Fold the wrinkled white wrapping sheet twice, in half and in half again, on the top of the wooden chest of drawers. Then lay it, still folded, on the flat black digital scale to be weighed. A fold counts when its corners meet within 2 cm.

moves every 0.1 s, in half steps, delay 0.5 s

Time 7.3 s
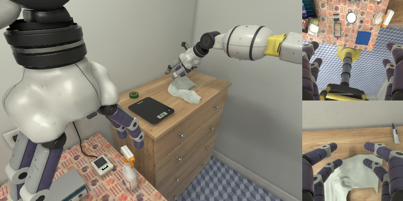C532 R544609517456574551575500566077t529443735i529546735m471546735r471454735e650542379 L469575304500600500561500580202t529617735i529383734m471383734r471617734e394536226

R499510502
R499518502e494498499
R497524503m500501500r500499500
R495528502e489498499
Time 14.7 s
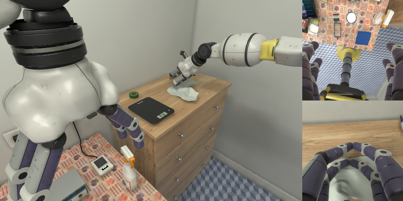C532 R543622518456574551575500566000t530491736i529511737m471501731r471478732e646542379 L469575304500600500561500580202t529617735i529383734m471383734r471617734e394536226

hold
R500502500t500520488i500469482m500481489r500520491
hold
Rt500524486i500463478m500476485r500526488
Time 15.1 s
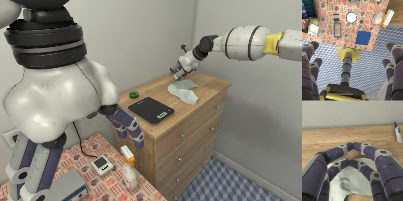C532 R543612517456574551575500566000t530492736i529510736m471499731r471480732e647538378 L469575304500600500561500580202t529617735i529383734m471383734r471617734e394536226

R502500501t500525486i500462478m500474484r500528487
R504488500497502503500t500514491i500474485m500486491r500519492
R512470497494506508500t500487498i500507496m500518501r500495499
R524462500492508512500t500471500i500532499m500540504r500474503
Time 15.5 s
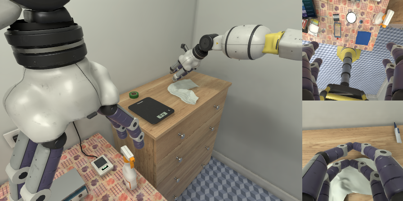C532 R543612517456574551575500566000t530491735i529510736m471499731r471480732e646537378 L469575304500600500561500580202t529617735i529383734m471383734r471617734e394536226

R536466503491508511500t500463502i500530501r500469504
R550472512490510513500t500470502i500534503m500537504
R561474517490510513500m500520501
R573476518490510513500t500495500
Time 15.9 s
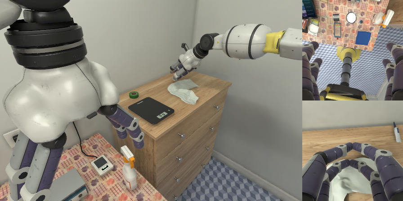C532 R544610517456574550576502565000t530490734i529509734m471500730r471480731e647537378 L469575304500600500561500580202t529617735i529383734m471383734r471617734e394536226

R580482521490510513500
R572492520492508512500
R556498517494506508500
R530500507
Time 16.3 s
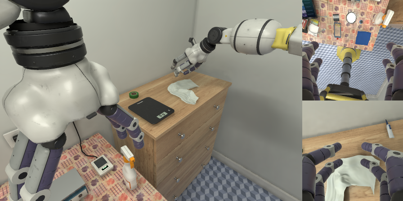C532 R552602518453573549580513558065t530452735i529543734m471543735r471452735e653535377 L469575304500600500561500580202t529617735i529383734m471383734r471617734e394536226

R510498502
R499498502500502500500
hold
R498502499t500504500i500496500m500496500r500504500
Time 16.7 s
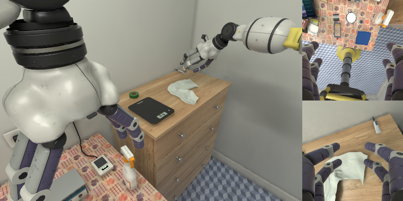C532 R569599522449572547582524551074t529450735i529550735m471550735r471450735e662538376 L470575304500600500561500580202t529617735i529383734m471383734r471617734e394536226

R495502491498504499500t500512500i500488500m500488500r500513500
R493500481494510499500t500512500i500488500m500488500
R485500469488518501500t500512500i500488500m500487500r500513500
R482504459484524501500t500512500i500488500m500487500r500513500
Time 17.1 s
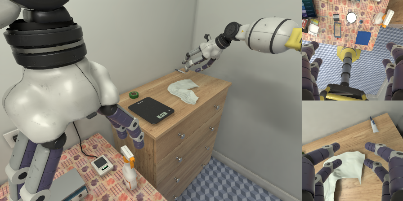C532 R571599523449572547582526550075t530450735i529550735m471550735r471450735e663539376 L469575304500600500561500580202t529617735i529383734m471383734r471617734e394536226

R481506456483528499500t500512500i500488500m500487500r500513500
R482506459481528498500t500512500i500488500m500487500r500513500
R482504459480526500500t500512500i500487500m500487500r500513500
R483506461480526500500t500511500i500488500m500488500r500506500
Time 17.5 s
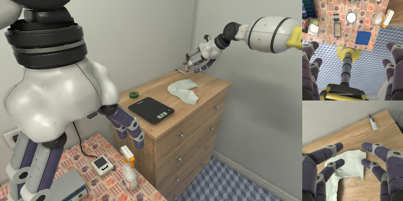C532 R569599519452574547586529542050t529463735i529538735m471538735r471463735e664534375 L469575304500600500561500580202t529617735i529383734m471383734r471617734e394536226

R484508464481526498500t500506500i500494500m500494500r500506500
R481506465481526498500t500502499i500497499m500497499r500504499
R481506465480526500500t500507497i500490496m500490496r500513496
R481508465478528499500t500501500i500498500m500499500r500502500e459492499
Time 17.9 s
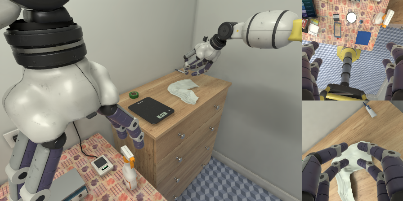C532 R566600511460579547592534521024t530476735i529525735m471525735r471477735e662526372 L469575304500600500561500580202t529617735i529383734m471383734r471617734e394536226

R481510469478528499500e463506505
R479512473481526498500r500496501
R480510476483526499500e463506505
R481508474482528501500e470514508
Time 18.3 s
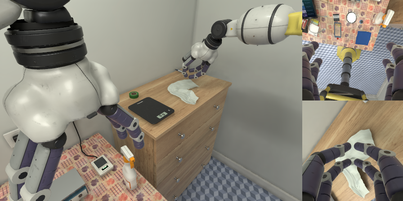C532 R562602503469584544593536497007t530484734i529516734m471516735r471484735e655518369 L469575304500600500561500580202t529617735i529383734m471383734r471617734e394536226

R483512475484528501500
R482514476484528501500e472516509
R482512476485528500500e478530514
R486514478484528501500e479536517
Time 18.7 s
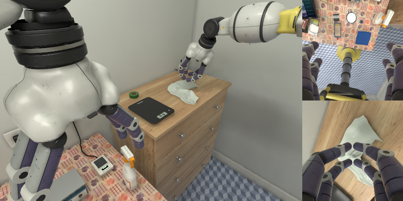C532 R559605495477590537590534472003t530485734i529514735m471515735r471486735e647517369 L469575304500600500561500580202t529617735i529383734m471383734r471617734e394536226

R483516479484528501500e479538517
R482518481484528501500e478544519
R483516484486528502500e478546519
R485518484486528502500e478552519
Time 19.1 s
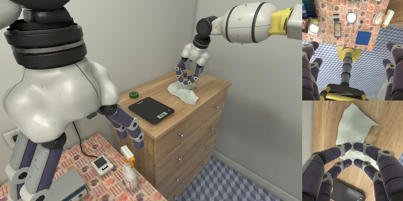C532 R555607489483594530580531448004t530485735i529514735m471515735r471485734e642519370 L469575304500600500561500580202t529617735i529383734m471383734r471617734e394536226

R488516488488522501500e481546518
R491512491491518500500e484536515
R495512496494510499500
R499518497
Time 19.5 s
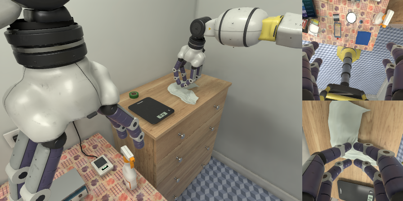C532 R552610485487597522565525429004t530485735i529515735m471515735r471485734e638527374 L469575304500600500561500580202t529617735i529383734m471383734r471617734e394536226

R500528500
R500534500e506504501
R500538500
R500536500e503500499
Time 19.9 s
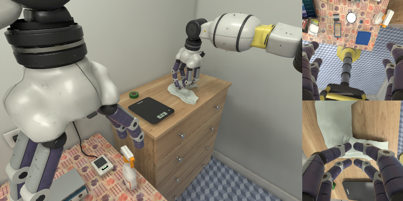C532 R550613482490598517552519417004t530485735i529515735m471515735r471485734e634536377 L469575304500600500561500580202t529617735i529383734m471383734r471617734e394536226

R500532500
R500520500
R500510500
hold
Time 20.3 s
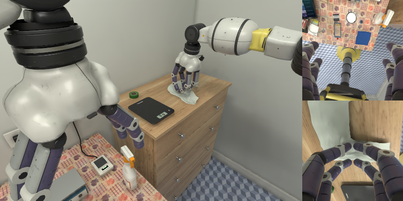C532 R550620482490598516552518417004t530485735i529515735m471515735r471485734e634538378 L469575304500600500561500580202t529617735i529383734m471383734r471617734e394536226

hold
hold
hold
hold
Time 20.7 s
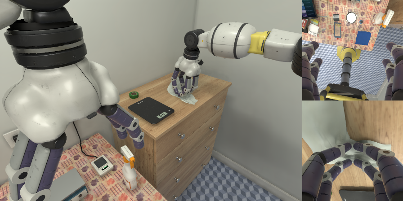C532 R549625482490598516552519417004t530485735i529515735m471515735r471485734e634539378 L469575304500600500561500580202t529617735i529383734m471383734r471617734e394537226

R500502500
hold
R502502495
R505500489
R512500483
R515500481
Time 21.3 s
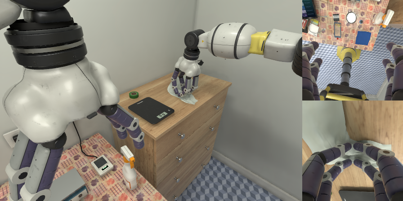C532 R549626482490598516552519417004t530485735i529515735m471515735r471485734e634539378 L469575304500600500561500580202t529617735i529383734m471383734r471617734e394536226

R516500479
R513500477
R513500475
R513500475
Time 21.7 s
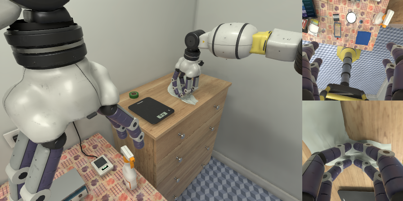C532 R550626480490598516552519417004t530485735i529515735m471515735r471485734e636538378 L469575304500600500561500580202t529617735i529383734m471383734r471617734e394537226

R515502476
R515502476
R514500478
R515500476
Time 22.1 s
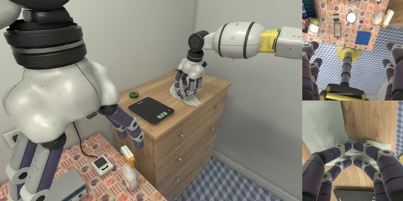C532 R553626475490598517552519417004t530485735i529515735m471514735r471485734e643535377 L469575304500600500561500580202t529617735i529383734m471383734r471617734e394537226

R515500476
R514500478
R512500483
R508500488
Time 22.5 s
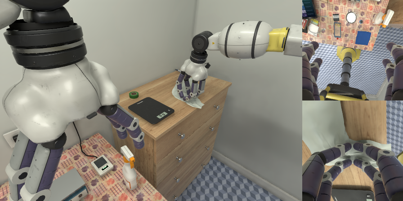C532 R556626470490598517552520417004t530485735i529514735m471514734r471485734e650533376 L469575304500600500561500580202t529617735i529383734m471383734r471617734e394537226

R503500493
hold
hold
hold
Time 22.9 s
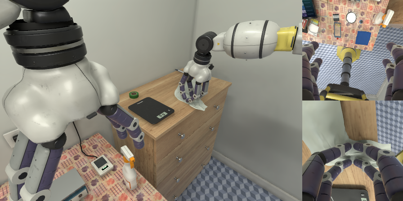C532 R560626465490598517552519417004t530485735i529514735m471514734r471485734e656531374 L469575304500600500561500580202t529617735i529383734m471383734r471617734e394537226

R500480500
R501462498502500501500
R504450491505500502500
R508454486508500506500
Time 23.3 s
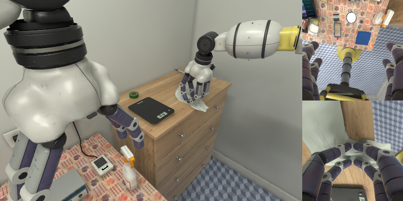C532 R561626463490598516552519417004t530485735i529514735m471515735r471485734e658530374 L469575304500600500561500580202t529617735i529383734m471383734r471617734e394537226

R508470493506500505500
Re514504498
R499502502
hold
